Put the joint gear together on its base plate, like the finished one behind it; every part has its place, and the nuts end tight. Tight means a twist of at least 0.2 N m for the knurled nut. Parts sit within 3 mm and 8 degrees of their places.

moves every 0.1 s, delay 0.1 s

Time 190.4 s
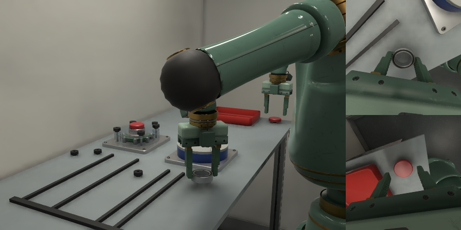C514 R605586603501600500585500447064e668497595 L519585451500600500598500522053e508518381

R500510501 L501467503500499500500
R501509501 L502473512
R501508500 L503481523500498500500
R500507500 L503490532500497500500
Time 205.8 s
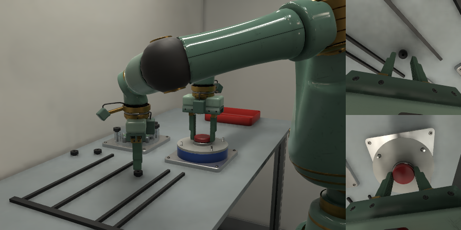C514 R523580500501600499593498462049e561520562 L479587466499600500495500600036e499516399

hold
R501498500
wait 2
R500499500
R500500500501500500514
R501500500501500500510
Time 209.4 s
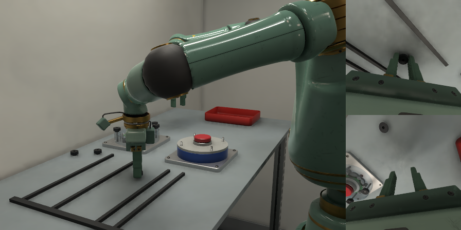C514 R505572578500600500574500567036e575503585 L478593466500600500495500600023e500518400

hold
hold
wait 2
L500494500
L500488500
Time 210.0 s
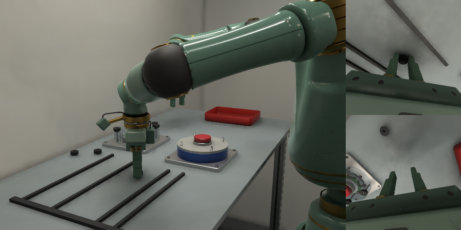C514 R505572579500600500573500568036e575503585 L478593466500600500495500600023e500518399

L500480500
L500473500
L501466501
L503461502
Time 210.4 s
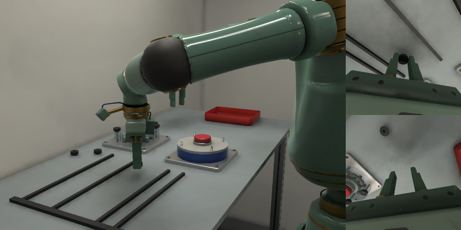C514 R505572579500600501573500568036e575503585 L478584466499600500495500600023e499513398

L512466507
L522476513
L530487518
L535494521
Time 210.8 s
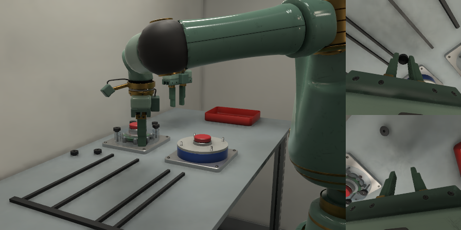C514 R505572579500600501573500568036e575503585 L485571470499600500495500600023e498507400

L536499521
L536499522
L537499522
L537499522e497503526
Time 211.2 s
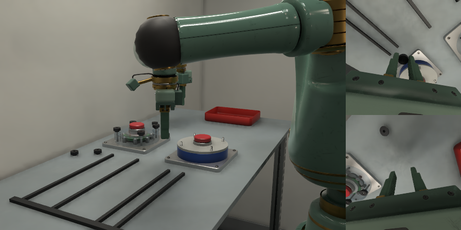C514 R505572579500600501573500568036e575503585 L500571479499600500495500600023e496507409

L536500523
L536500523
L535499523
L536499523
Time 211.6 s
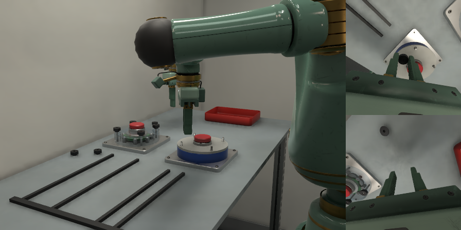C514 R505572579500600501573500568036e575503585 L515571489499600500495500600023e495507422

L536499522
L535500521
L534500521e507502533
L531501519
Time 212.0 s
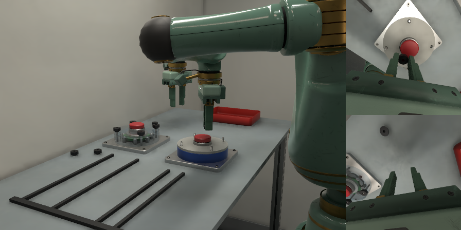C514 R505572579500600501573500568036e575503585 L530571499499600500495500600023e497506437

L523507514
L514513509
L506514504
L502512500
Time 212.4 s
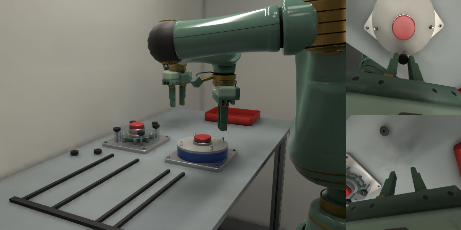C514 R505572579500600500573500568036e575503585 L538575505500600500495500600023e499510444

L501507499
hold
hold
hold
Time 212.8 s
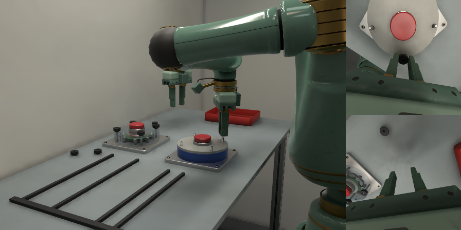C514 R505572579500600500573500568036e575503585 L539577504500600500495500600023e500511444

hold
L500500500
L500501500
L500501501
L500502501
L500503500
L500503499
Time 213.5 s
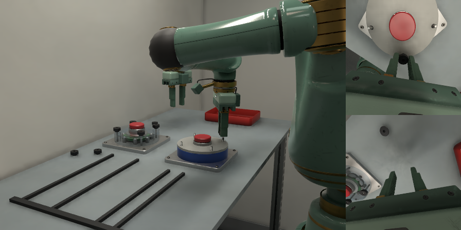C514 R505572579500600500573500568036e575503585 L538578505500600500495500600023e500512444

hold
L501501500
L501501500
hold
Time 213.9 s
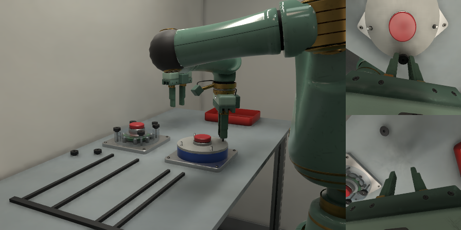C514 R505572579500600501573500568036e575503585 L538579505500600500495500600023e500513444

hold
L501500499
hold
hold
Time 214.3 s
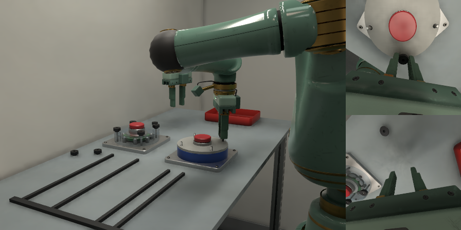C514 R505572579500600500573500568036e575503585 L538580505500600500495500600023e500513444

L500500500
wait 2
L500500499
L500501500
L500502500
hold
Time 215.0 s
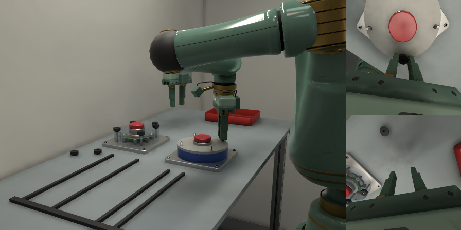C514 R505572579500600501573500568036e575503585 L538580505500600500495500600023e500513444

hold
L500500499
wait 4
L500500500
L500501500
L500502500
L500502500
hold
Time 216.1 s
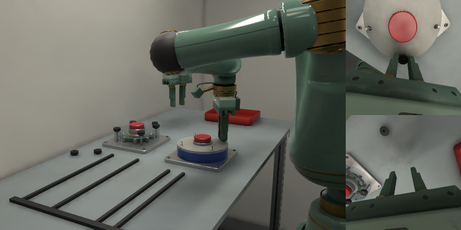C514 R505571579500600501573500568036e575503585 L538581505500600500495500600023e500514444

L500503500
L501503500
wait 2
L501503500500513500500
L501503500500527500500e502511498
L501503500500540500500
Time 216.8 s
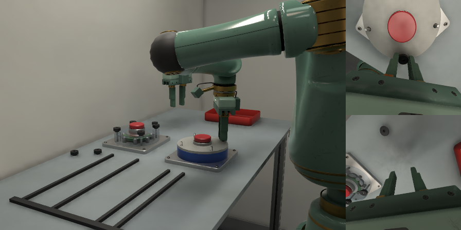C514 R505572579500600501573500568036e575503585 L538581505499600500508500600023e500515444

L501504501500549500500
L501504501500552500500
L501504501500553500500e503514498
L501504501500554500500
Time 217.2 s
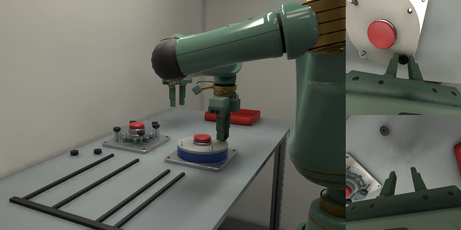C514 R505571579500600501573500568036e575503585 L538581504499600500570500571023e501519443

L501503500500553500500
L501503500500553500500e504514498
L501503500499554500500
L501503500500554500500
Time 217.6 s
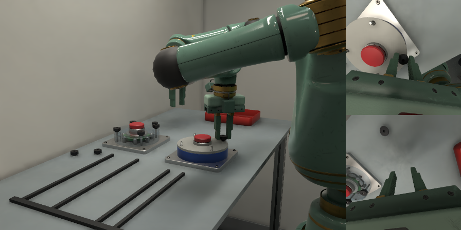C514 R505572579500600501573500568036e575503585 L538581504500600500600500501023e502523442

L501503500500554500500e505514497
L501503500500554500500
L500503499500553500500
L500503499500553500500e505513497
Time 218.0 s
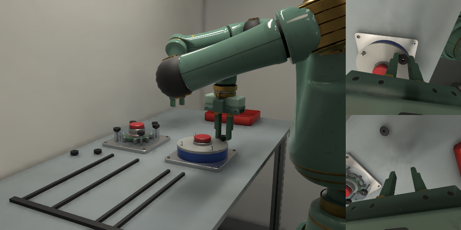C514 R505571579500600501573500568036e575503585 L538581504500600500570500429023e504528441

L500503500500553500500
L500503500500554500500
L500503500500554500500e506514497
L500503499500554500500
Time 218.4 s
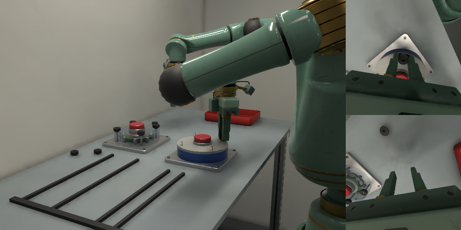C514 R505571579500600501573500568036e575503585 L538581504500600500499500400023e506532440

L500503499500553500500
L500503500500554500500e507514498
L499503500500554500500
L499503500500553500500
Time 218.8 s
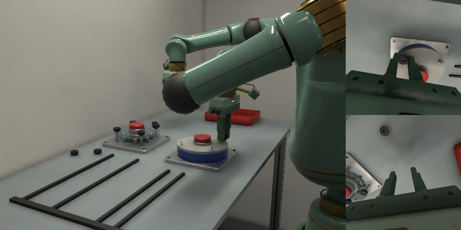C514 R505572579500600501573500568036e575503585 L538581504500600499428500430023e508537440

L499503500500553500500e508515497
L499503500500553500500
L499503500500553500500
L499502500500554500500e510515498
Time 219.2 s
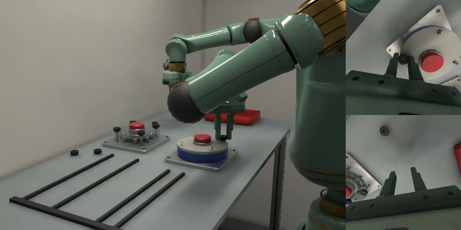C514 R505571579500600501573500568036e575503585 L538581505500600500400500500023e510541439

L499502500500553500500
L499502500500544500500
L500502500500534500500
L500502500500520500500
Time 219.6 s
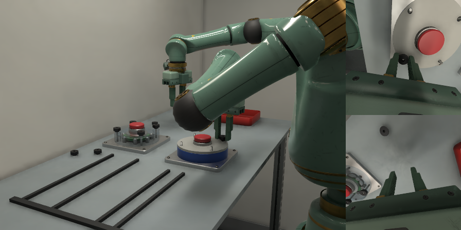C514 R505571579500600501573500568036e575503585 L538581505499600500424500565023e513545439

hold
hold
hold
L500501500
L500500500500500500515
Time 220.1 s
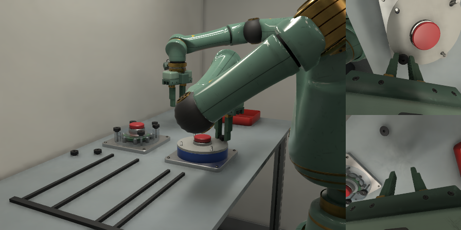C514 R505571579500600501573500568036e575503585 L538581505499600500432500573023e513545439

L500500500500500500508
hold
hold
L500499499500498500500
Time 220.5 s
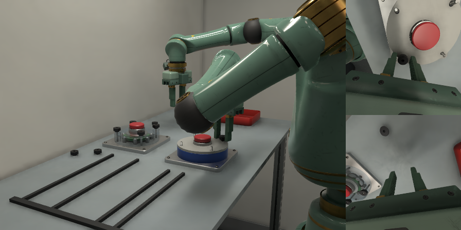C514 R505572579500600500573500568036e575503585 L538581505499600500432500573031e513545439

L500499500500488500500e500500500
L501500500500475500500
L501500500500462500500
L500500500500453500500
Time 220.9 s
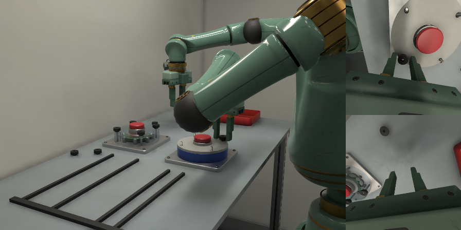C514 R505572579500600501573500568036e575503585 L538581505500600499412500547031e512544439

L500499500500449500500e493490500
L501499499500448500500
L501500500500449500500
L501500500500448500500e494490501
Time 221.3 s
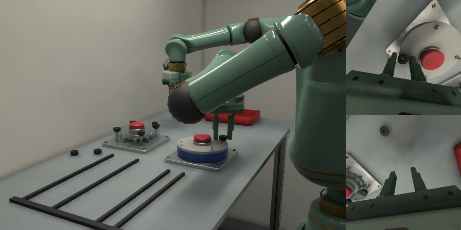C514 R505571579500600501573500568036e575503585 L538581505500600499404500472031e509539439

L500500500500449500500
L501499500500449500500
L500499500500448500500e495490501
L500499500500449500500
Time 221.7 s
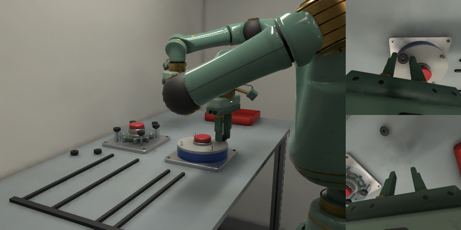C514 R505572579500600500573500568036e575503585 L537581505500600499450500414031e506534440

L500500499500449500500
L501499499500449501500e495491502
L501499500500449500500
L501500501500449500500
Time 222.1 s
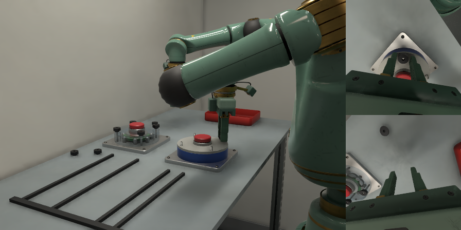C514 R505572579500600500573500568036e575503585 L538581504500600500523500403031e504530441

L500500500500448500500
L501499499500448500500e497491501
L501499499500448500500
L501499500500448500500
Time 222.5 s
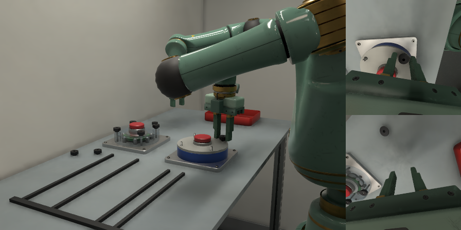C514 R505571579500600501573500568036e575503585 L538581504500600500584500446031e503526441

L500499500500449500500
L500500500500449500500e498492501
L501500500500449500500
L501500500500449500500
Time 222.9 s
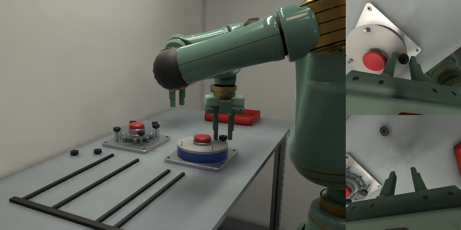C514 R505571579500600501573500568036e575503585 L538581504500600500598500519031e502521443

L500499500500448500500e497492502
L500499500501449500500
L501499499501448500500
L501500499500451500500
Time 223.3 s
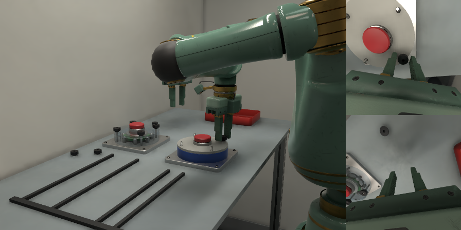C514 R505572579500600501573500568036e575503585 L539581504499600500557500582031e501517443

L501500500500458500500
L500500500500467500500e500496501
L500499500500482500500
L500499499500494500500
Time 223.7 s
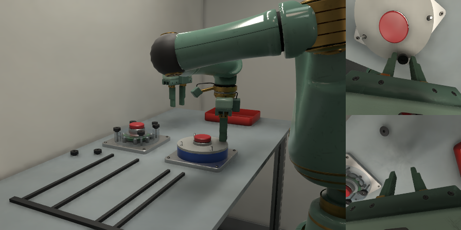C514 R505572579500600500573500568036e575503585 L539581505499600500513500599031e500515444

hold
hold
L501500500500500500469
hold
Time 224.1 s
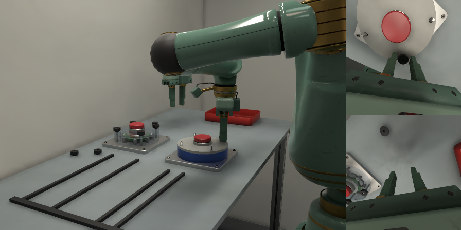C514 R505572579500600500573500568036e575503585 L539581505499600500512500599024e500514444

hold
hold
L501500500500503500500
L500500500500513500500
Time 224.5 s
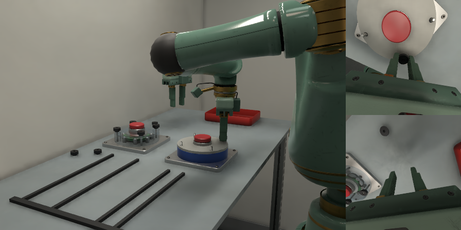C514 R505572579500600501573500568036e575503585 L539581505499600500514500599022e500514444

L500500500500525499500
L500500500500538500500
L500500500500546500500e502511497
L500500500500550500500
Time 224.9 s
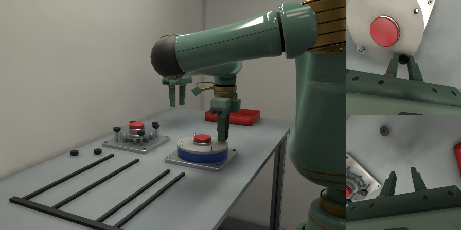C514 R505572579500600500573500568036e575503585 L539581504500600500560500580022e501517443

L500500500500552500500
L500500500500552500500
L500500500500551500500e503512498
L500500500500551500500
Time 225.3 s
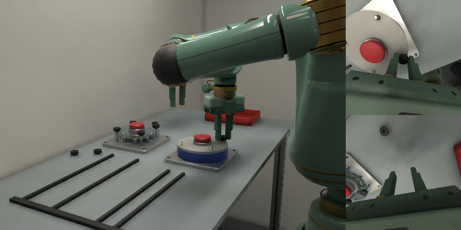C514 R505572579500600500573500568036e575503585 L538581504500600500599500516022e502521442

L500500500500552500500
R500499500 L500500500500551500500e503511498
L500499500500551500500
L500499500500551500500
